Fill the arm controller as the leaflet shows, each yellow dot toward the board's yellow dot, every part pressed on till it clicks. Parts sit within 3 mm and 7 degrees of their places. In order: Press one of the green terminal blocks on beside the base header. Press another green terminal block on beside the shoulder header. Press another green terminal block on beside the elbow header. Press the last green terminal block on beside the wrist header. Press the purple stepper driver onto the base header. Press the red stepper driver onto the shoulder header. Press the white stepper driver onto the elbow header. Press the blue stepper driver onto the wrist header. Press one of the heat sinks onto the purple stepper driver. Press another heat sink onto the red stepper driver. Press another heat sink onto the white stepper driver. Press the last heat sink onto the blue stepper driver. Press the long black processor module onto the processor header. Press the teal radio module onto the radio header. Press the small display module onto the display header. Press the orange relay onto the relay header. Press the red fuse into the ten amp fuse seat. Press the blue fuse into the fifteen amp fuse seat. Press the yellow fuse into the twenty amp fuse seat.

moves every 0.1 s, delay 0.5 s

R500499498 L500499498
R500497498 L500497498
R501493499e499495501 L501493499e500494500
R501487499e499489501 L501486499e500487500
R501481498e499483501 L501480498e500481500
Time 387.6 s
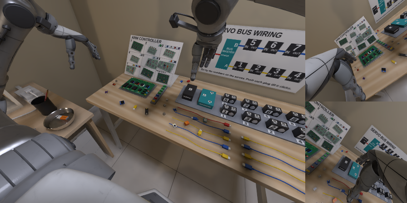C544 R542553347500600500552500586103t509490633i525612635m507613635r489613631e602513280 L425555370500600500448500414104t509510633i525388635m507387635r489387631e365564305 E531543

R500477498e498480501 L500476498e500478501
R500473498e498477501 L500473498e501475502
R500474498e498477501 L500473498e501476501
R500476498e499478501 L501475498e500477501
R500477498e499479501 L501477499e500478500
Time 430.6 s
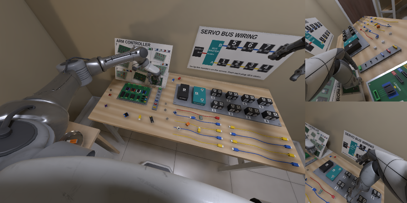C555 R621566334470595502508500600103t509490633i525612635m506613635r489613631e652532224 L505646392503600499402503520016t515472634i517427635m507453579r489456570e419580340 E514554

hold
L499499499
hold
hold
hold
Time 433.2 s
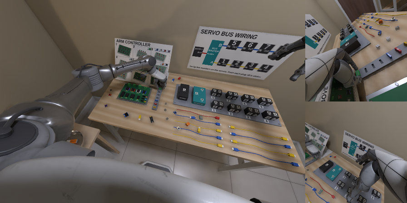C555 R621566334470595502508500600103t509490633i525612635m506613635r489613631e652532224 L515657390503600500402503520009t516468634i516431635m506453580r489456571e428587340 E514554

Lt501483495i502515495m501500496r500500497
L499498499t501483495i502515495m500500497r500500497
L499491499t501483495m500500497r500500497e501494503
L498482499t501484495m500500497r500500497e497489504
L494474500t501484495m500500497r500499497
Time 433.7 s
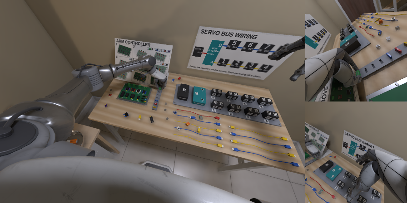C555 R621566334470595502508500600103t509490633i525612635m506613635r489613631e652532224 L515657390503600500402503520006t516466634i517435635m506453578r489456570e428587340 E514554

L486471500t501484495m500500497r500499497
L472475500t501484495m500500497r500499497
L459484501t501484495m500500497r500499497
L452493501t501484495m500500497
L453500501t501484495m500499498r499499499e473495492
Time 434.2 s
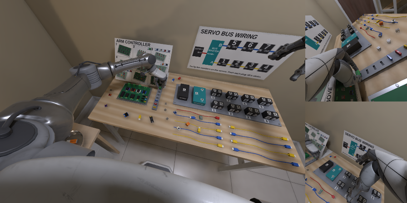C555 R621566334470595502508500600103t509490633i525612635m506613635r489613631e652532223 L514653390503600500402503520006t516466634i517435635m507453574r489456565e427585340 E514554

L460506501t501484495m500499498
L470510501499501500500t501484495m500499499
L483512500t502484495
L492513500t502484495
L497508500t502484495
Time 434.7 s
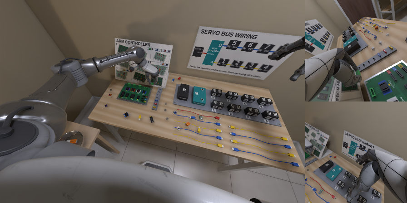C555 R621566334470595502508500600103t509490633i525612635m506613635r489613631e652532224 L498644391503600500402503520006t516466634i517435635m507453569r489454560e413580339 E514554

Lt502484495
L499499499t501484495
Lt501484495
Lt501484495
Lt501484495
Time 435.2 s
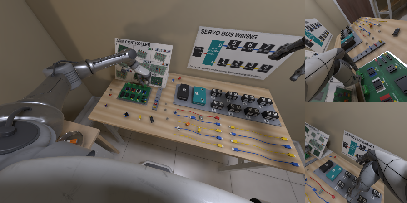C555 R621566334470595502508500600103t509490633i525612635m506613635r489613631e652532224 L487650392504600499402504521006t516466634i517435635m507451568r488454560e407581336 E514554

Lt501484495
Lt501484495
Lt501484495
Lt501484495
Lt501484495
L500501499t501484495
L501502500500500501500t501484495
L500505500t501484495
L500505500t501484495
L499505499t501484495
L499504499t501484495
L499503499t501484495
L499503499t501484495
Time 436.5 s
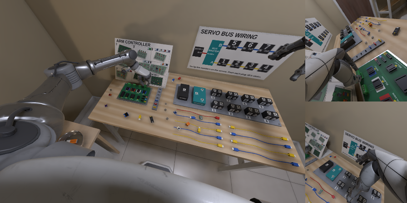C555 R621566334470595502508500600103t509490633i525612635m506613635r489613631e652532224 L487651392503600499402503521006t516466634i517435635m507451568r488454560e408581336 E514554

L499503499t501484495
L499503499t501484495
L499503499t501484495
L499504499t501484495
Lt501484495
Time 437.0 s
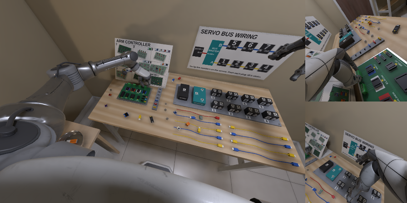C555 R621566334470595502508500600103t509490633i525612635m506613635r489613631e652532224 L487653392502600499402502521006t516466634i517435635m507451568r488454560e409583336 E514554

L499503499t501484495
L499504499t501484495
Lt501484495
L499505499t501484495
Lt501484495
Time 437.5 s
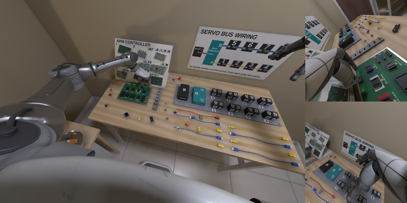C555 R621566334470595502508500600103t509490633i525612635m506613635r489613631e652532224 L487655392502600499402502521006t516465634i517435635m507451568r488454560e409583336 E514554

L499504498t501484495
L499500500t501484495
Lt501484495
Lt501484495
Lt501484495
Lt501484495
Lt501486496i502513496
L499500500t501494499i501505499
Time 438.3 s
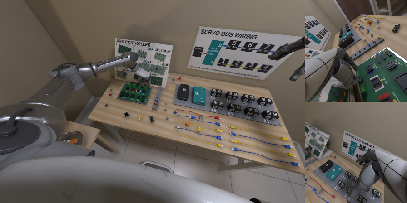C555 R622566334470595502508500600103t509490633i525612635m506613635r489613631e652532224 L487654392502600499402502521006t516465634i517435635m507451568r488454560e409583336 E514554

Lt500501500i500499500
hold
Lt500501500
L500499499t500501500i500500499
Lt500502500i500498500
L499491498t500502500
L497482498
L487477493500498500500i499498500m500501505r500502504
L474478486500495500500r501503507
L462486478500492499500m500501508r501503507
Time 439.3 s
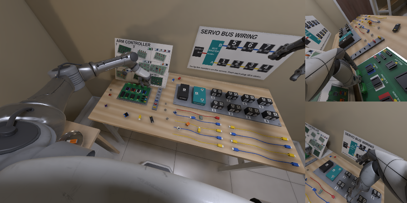C555 R621566334470595502508500600103t509490633i525612635m506613635r489613631e652532224 L487655392502600499402502521009t516467634i517433635m507451568r488454560e409583336 E514554

L454494473500489499500m500500505r500501506
L449501471500487499500t500501500m500499504r500500504e449487467
L447503471500486500500m500500502
L449504471499485500500m500500502
L451504472499485499500m499500502r500500501
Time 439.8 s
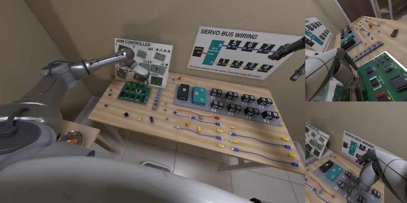C555 R621566334470595502508500600103t509490633i525612635m506613635r489613631e652532223 L482647390502600500402502518012t515469634i516429635m507453571r489456564e401579333 E514554

L451503472500485499500m499500502
L450502472500485500500m500500502
L450503471500485500500
L451504472500487499500m500500501
L456503475500490499500
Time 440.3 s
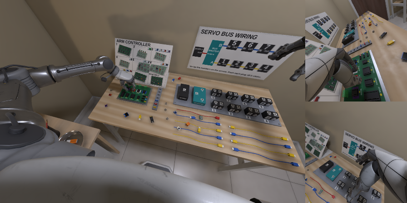C555 R622566334470595502508500600103t509490633i525612635m506613635r489613631e653532224 L458646376502600501400502495013t515470634i516429635m507453577r489457571e375571316 E514554

L462502478500492500500
L472502482499495500500
L480501487499497500500
L489500493
L495500497
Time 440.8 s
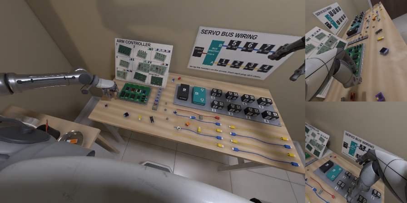C555 R622566334470595502508500600103t509490633i525612635m506613635r489613631e653532224 L433648363503600502405504470013t515470634i516429635m507453580r489457571e358558296 E514554

hold
hold
hold
hold
hold
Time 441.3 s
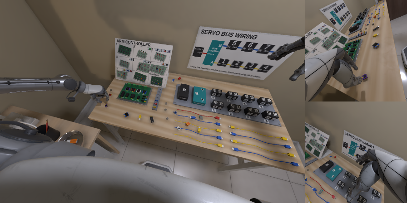C555 R622566334470595502508500600103t509490633i525612635m506613635r489613631e653533224 L419649355504600502408504461013t515470634i516429635m507453580r489457571e354549288 E514554

hold
hold
L501499499
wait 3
L500502499
L501509498
L502516496
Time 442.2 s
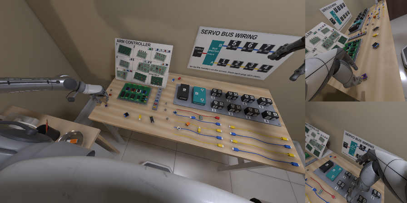C555 R622566334470595502508500600103t509490633i525612635m506613635r489613631e653532224 L419649355503600502408504461013t515470634i516429635m507453580r489457571e354549288 E514554

L502520496500500501500
L501520497
L501516498
L500512499t500498500i500503500
L500506499t501496500i501505500
hold
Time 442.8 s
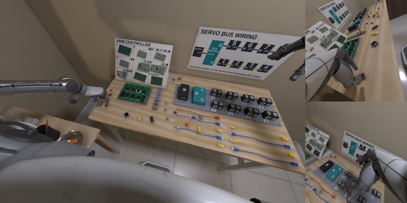C555 R622566334470595502508500600103t509490633i525612635m506613635r489613631e653532224 L420654354503600502408504461013t515470634i516429635m507453580r489457571e354551288 E514554

Lt500496500i500505500
L500502499t501496500i500505500
L500501499t501495500i500505500
Lt501495500i501505500
Lt501494500i501505500
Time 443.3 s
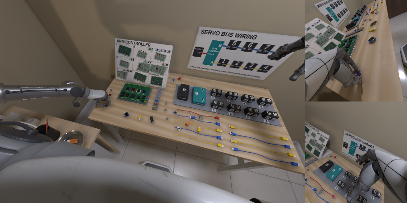C555 R622566334470595502508500600103t509490633i525612635m506613635r489613631e653532225 L420660355502600502408503461010t515469634i517432635m507453580r489457571e355557290 E514554

Lt501495499i501503499
Lt501491497i501507497m500500498r500499498
Lt501486495i501511495m500500496r500500497
L500496499t501487496i501510496r500500497
L500488499t502487497i502510497m500500497r500500497
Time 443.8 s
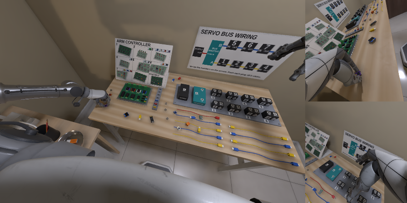C555 R622566334470595502508500600103t509490633i525612635m506613635r489613631e653533225 L420659354502600501408502461006t516467635i517438636m507453580r489457571e355557289 E514554

L500480499501499499500t501487497m500500497r500500497
L500478498501496499500t501488497i502511496m500500497r500500497
L501480499500491500500t501488497m500500497r500499497
L502481502500486500500t501489497m500500497r500499497
L506482506500482500500t501488496m500500497r500499497
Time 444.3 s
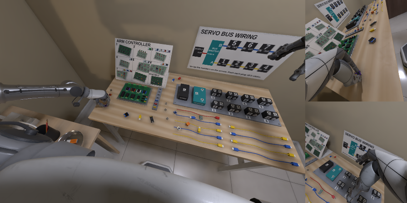C555 R622566334470595502508500600103t509490633i525612635m506613635r489613631e653532224 L420659354502600501408503461004t516466634i517439635m507453576r489457568e355557289 E514554

L511486509500478500500
L515489513500473500500t501488496m500500497r500499498
L515493516501470499500
L514495517501468499500
L513497517501467500500t501488497m500499499r500499499
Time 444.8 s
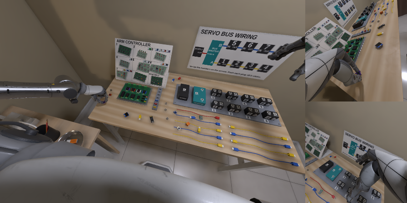C555 R622566334470595502508500600103t509490633i525612635m506613635r489613631e653532224 L421649355502600502414503448003t516465634i518439635m507453572r489455563e354548287 E514554

L513498517501468500500
L514499517501468500500
L515500516500468501500
L515500515500468501500
L515500515500468501500
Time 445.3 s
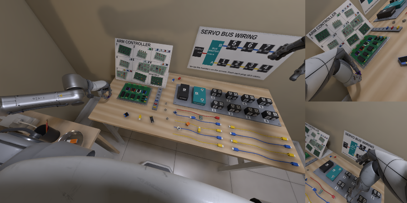C555 R622566334470595502508500600103t509490633i525612635m506613635r489613631e653532224 L428644363502600502449502414003t516465634i518439635m507453568r489454561e353565281 E514554

L514500514500468501500
L514499515500468501500
L514499514500469501500e545529532
L514499515499469501500e548524534
L515500515499469501500e552521534
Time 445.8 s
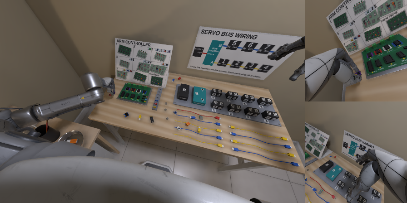C555 R622566334470595502508500600103t509490633i525612635m506613635r489613631e653532224 L435644371501600503503503400004t516466634i518439635m507452568r489454560e364593286 E514554

L516500516499469501500e554518532
L517501516499469501500e546502537
L518502517499471501500e522462553
L516504518499472501500e510438560
L509505517500473501500e513443551
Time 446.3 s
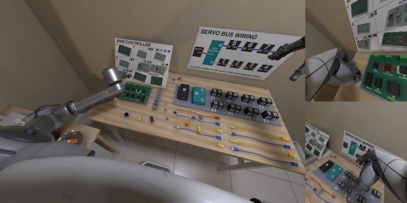C555 R622566334470595502508500600103t509490633i525612635m506613635r489613631e653532224 L441643379500600503556502417004t516466634i518439635m507452568r489454560e385610300 E514554

L507508512499478500500e520468532
L506510508499483499500e520485519
L504512503500489499500e515495510
L501511500500493499500e509499505
Le505500503
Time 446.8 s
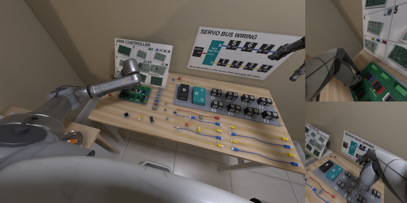C555 R621566334470595502508500600103t509490633i525612635m506613635r489613631e652532224 L450646388497600502590503456004t516466634i518439635m507452568r489454560e401601321 E514554

hold
hold
hold
L499500499
hold
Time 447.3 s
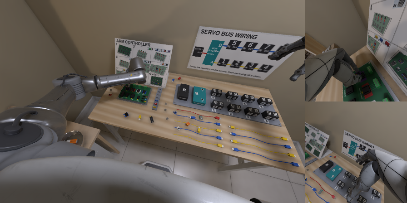C555 R621566334470595502508500600103t509490633i525612635m506613635r489613631e652532224 L452651391498600501598503479004t516466634i518439635m507452568r489454560e408593331 E514554

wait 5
L498499499
hold
hold
hold
L499500499
L499501499500498502500
L498502499500497502500
L499504499
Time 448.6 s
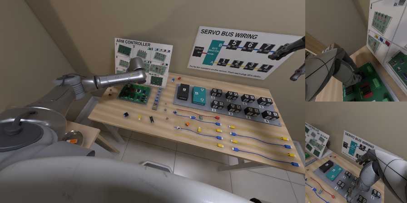C555 R621566334470595502508500600103t509490633i525612635m506613635r489613631e652532224 L452651391498600501598502478004t516466634i518439635m507452568r489454560e408592331 E514554

L499505499
L499504499
L498502499
L499501499
L499501499
hold
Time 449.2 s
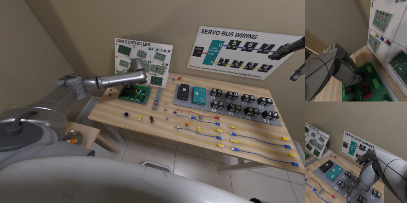C555 R621566334470595502508500600103t509490633i525612635m506613635r489613631e652532224 L452652391496600500598504481004t516466634i518439635m507452568r489454560e409593331 E514554

L499501499
L499501500
L499501499
L499500499
hold
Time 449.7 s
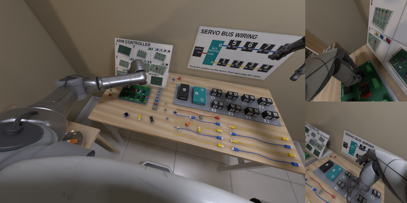C555 R621566334470595502508500600103t509490633i525612635m506613635r489613631e652532224 L452654391496600501598504481004t516466634i518439635m507452568r489454560e410594331 E514554

hold
Lt502492498i501507498
L499498499t500498500i500502500
Lt500501500i500499500
hold
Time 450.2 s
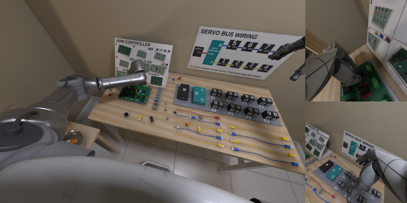C555 R621566334470595502508500600103t509490633i525612635m506613635r489613631e652532224 L452654391496600501598504481004t516466634i518439635m507452568r489454560e410594331 E514554

L499499500t500501499i500499499
Lt500501500
L499498499t499503500i499496500
L499496499
L499495499t500501500i499495500m500501503r500501503
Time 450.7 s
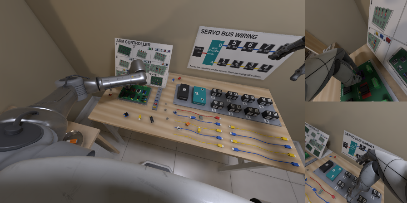C555 R621566334470595502508500600103t509490633i525612635m506613635r489613631e652532224 L452654391496600501598504481006t516467635i518438636m507452568r489454560e410594331 E514554

L500495499t501496500i500501500m500501512r500503511
L501496499t501493500i500504500
L501497499i500504500e502496503
Lt501495500i501505500
Lt501495500i501504500
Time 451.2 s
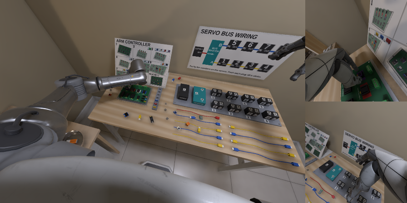C555 R621566334470595502508500600103t509490633i525612635m506613635r489613631e652532224 L451653391496600501598504481011t515470634i517434635m507452568r489454560e410594331 E514554

L499502499500500500500t501495500i501505500
L499504499t501495500i500505500
L499505498t501495500i500505500
L499504499t501496500
L499504499t501496499i501505499
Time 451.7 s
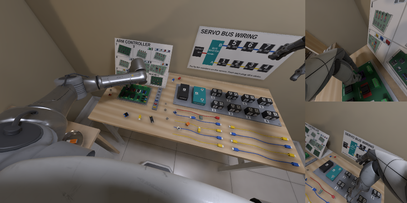C555 R621566334470595502508500600103t509490633i525612635m506613635r489613631e652532224 L452652391496600501598504481001t516462634i517438636m507453580r489457571e410593331 E514554

Lt501491497i502510497m500500498r500500498
Lt501488496i502513496m500500496r500500497
Lt501487496i502514495r500500497
L499503499t501487495m500500497r500500497
Lt501487495m500500497r500500497
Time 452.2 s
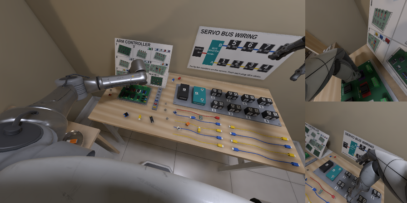C555 R621566334470595502508500600103t509490633i525612635m506613635r489613631e652532224 L452653391496600501598504481000t517457635i518443636m507453580r489457571e410593331 E514554

L499502499t501488496i502512496m500500497
L498493499t500494498i501506498m500501500r500499500
L497485499t499505499i499491501m500501504r500500504e496486506
L495482498500504500500t498512500i498484501m500500506r500500506e491483505
L493484497500508500500t498512500i498483501m500500505e487485502
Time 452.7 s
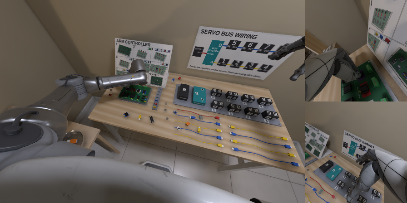C555 R621566334470595502508500600103t509490633i525612635m506613635r489613631e652532224 L452653391496600501598504481000t517456634i518445636m507453575r489456567e410593331 E514554

L489489495500513500500i499489498r500500502e481488496
L486492494500517500500e475487493
L483495492500522500500e469485489
L482497491499525500500
L481498491499528500500
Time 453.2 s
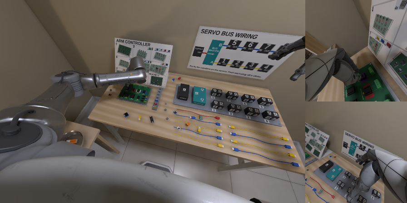C555 R621566334470595502508500600103t509490633i525612635m506613635r489613631e652532224 L451648390495600501597505477004t516464634i517436637m507453578r489456570e408589332 E514554

L480500491500529499500
L481501491500530499500
L481501491500530499500e465475477
L481502492500531499500e467473476
L480502493500531499500e470477474
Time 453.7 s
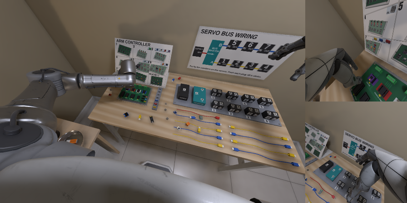C555 R621566334470595502508500600103t509490633i525612635m506613635r489613631e653532224 L444645388495600502583505445013t515470634i516429635m507453580r489456571e394582328 E514554

L480502493500530499500e472477473
L480502492500530499500
L481502492500528499500
L481502492499525499500
L482502492499520499500
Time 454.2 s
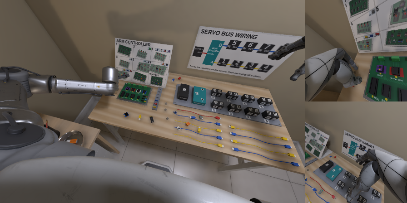C555 R622566334470595502508500600103t509490633i525612635m506613635r489613631e653532224 L435646384497600503543504410013t515470634i516429635m507453580r489456571e375571316 E514554

L484501493500516499500
L486501493500512499500
L487501495500507499500
L492500497500503499500
hold
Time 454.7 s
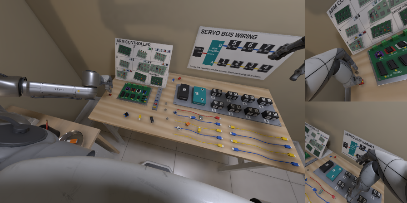C555 R622566334470595502508500600103t509490633i525612635m506613635r489613631e653532224 L426648380498600503495503400013t515470634i516429635m507453580r489456571e363559304 E514554

hold
hold
hold
hold
hold
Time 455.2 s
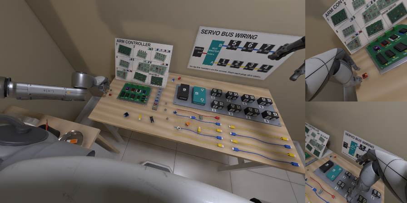C555 R622566334470595502508500600103t509490633i525612635m506613635r489613631e653532224 L420648378500600503480503402013t515470634i516429635m507453580r489456571e359554298 E514554

hold
hold
L500500499
L501500499
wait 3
L500503499
L502510500
L504518500
L504522500500501500500
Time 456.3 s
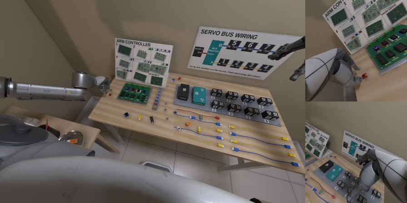C555 R622566334470595502508500600103t509490633i525612635m506613635r489613631e653532224 L421649378500600503481503402013t515470634i516429635m507453580r489456571e359554298 E514554

L502521499
L501517499
L501511499t501495500i500502501
L500505499t501493500i500503501
Li500504500
L500502500t501493500i500507500
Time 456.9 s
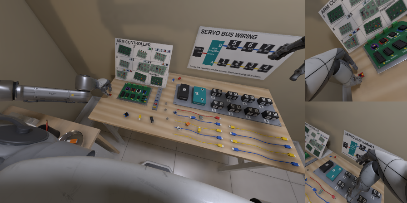C555 R622566334470595502508500600103t509490633i525612635m506613635r489613631e653532224 L422655378500600503480503402013t515470634i516429635m507453580r489456571e360560300 E514554

L500502500t501492500i500506500
L500501500t502492499i501506500
Lt502491499i501507500
Lt501493498i501505499
Lt501489497i501509497m500500498r500500498
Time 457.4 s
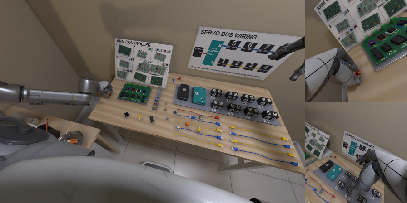C555 R622566334470595502508500600103t509490633i525612635m506613635r489613631e653533225 L422659379500600503480503402010t515468635i516431636m507453580r489456571e361564301 E514554

Lt502485495i502513494m500500496r500500497
Lt502484495r500500497
L500494499t501484495m500500497r500500497
L500486499t501485495i502512496m500500497r500500497
L500478499501501499500t501486496m500500497r500500497
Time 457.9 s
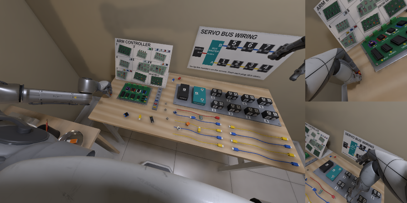C555 R622566334470595502508500600103t509490633i525612635m506613635r489613631e653533225 L422659379500600503480503402003t516464636i517437637m507453580r489456571e361563300 E514554

L499476499501504499500t501486496m500500497r500499497
L502476500500509500500t501486496m500500497r500499497
L508478501500514500500t501486496m500500497r500499497
L516481503500519500500t501486496m500500497r500499497
L521486505500523500500t501486496m500499497
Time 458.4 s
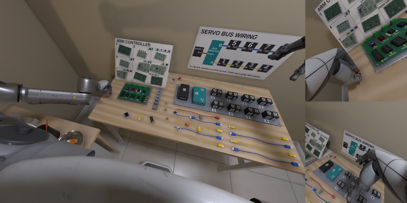C555 R622566334470595502508500600103t509490633i525612635m506613635r489613631e653532224 L422657378500600503480503402002t516463635i517437636m507453575r489456567e361562300 E514554

L526490506500527500500t501486496r500499498
L529494506500529500500t501487496m500499498r500499499
L526496505500528500500t501487496
L521497505500523500500t501487496
L517498504500520500500t501487496
